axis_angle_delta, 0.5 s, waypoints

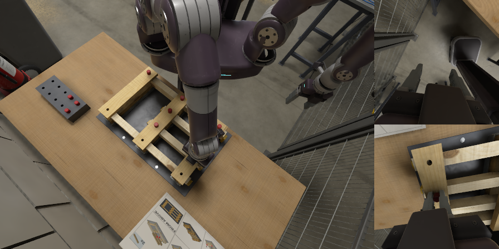R 443 -16 115, 0 0 -100, -59 -81 0, 16. L 188 404 156, 0 0 -100, -20 -98 0, 69. Base. Camera 562 -85 768, -36 4 -93, -6 100 7

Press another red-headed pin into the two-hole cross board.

right position: 0.0 0.0 0.2; rotation: -0.09 0.99 -0.05 0.1; gripper: 3.1
left position: 0.0 0.0 0.0; rotation: 0.48 0.87 -0.04 0.1
base: 0.0 0.0 0.0
